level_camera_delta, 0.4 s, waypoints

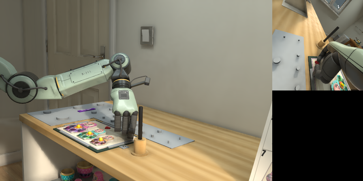R -17 332 952, 0 100 0, 13 0 -99, 4, tips 22 38 128, 24 70 130, 8 52 82, -13 49 73. Camera 1140, 0 18 98, 100 -3 0

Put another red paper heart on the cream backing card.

R501503499500500500496t501503499i500498500m500500500r500500501
